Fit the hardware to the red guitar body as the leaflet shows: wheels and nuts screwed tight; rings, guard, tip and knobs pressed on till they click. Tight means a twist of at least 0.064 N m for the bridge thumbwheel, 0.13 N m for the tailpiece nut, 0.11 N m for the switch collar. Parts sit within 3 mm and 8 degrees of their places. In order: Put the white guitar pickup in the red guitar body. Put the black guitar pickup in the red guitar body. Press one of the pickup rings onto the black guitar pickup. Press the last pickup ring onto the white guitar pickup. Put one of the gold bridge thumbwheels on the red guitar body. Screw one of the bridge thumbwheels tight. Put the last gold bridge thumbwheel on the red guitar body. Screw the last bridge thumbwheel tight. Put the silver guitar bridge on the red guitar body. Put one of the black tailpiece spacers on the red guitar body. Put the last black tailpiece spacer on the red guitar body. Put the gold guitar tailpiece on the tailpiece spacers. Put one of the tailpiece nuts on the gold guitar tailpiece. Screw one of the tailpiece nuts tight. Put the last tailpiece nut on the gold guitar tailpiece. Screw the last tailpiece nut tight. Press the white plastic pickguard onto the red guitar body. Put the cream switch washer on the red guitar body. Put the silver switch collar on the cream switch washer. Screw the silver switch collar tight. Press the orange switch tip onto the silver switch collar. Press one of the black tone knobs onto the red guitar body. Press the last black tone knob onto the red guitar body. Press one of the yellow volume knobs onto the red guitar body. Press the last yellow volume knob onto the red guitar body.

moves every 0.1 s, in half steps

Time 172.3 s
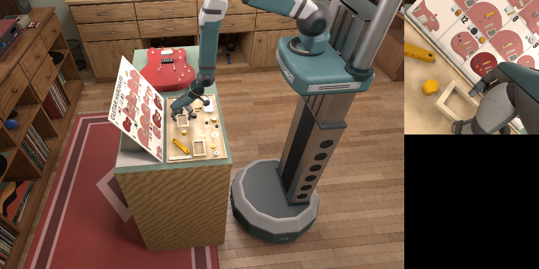C547 R474713473500600505401500489032t515513624i515576625m506544569e519574478

R485510508
R494504503
hold
hold
R500500500500500500500
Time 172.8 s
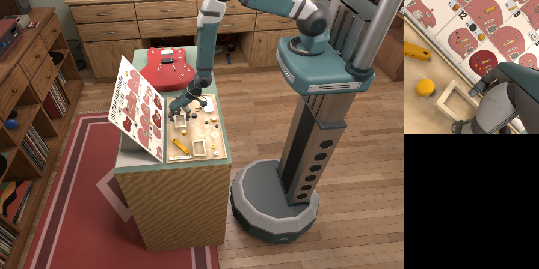C547 R472714474500600505401500489032t515513624i515576625m506544569e518575479

hold
R500506500
R500512500
R500514500
R500512500
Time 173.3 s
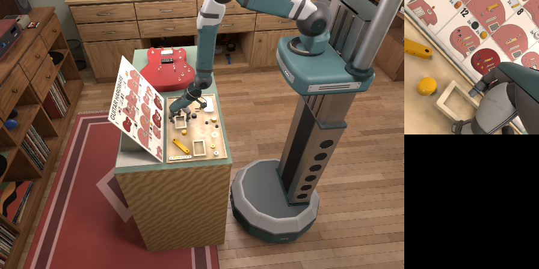C547 R472716474500600505401500490032t515513624i515576625m506544569e518577479

hold
hold
R500500500
hold
R500500500499502501500
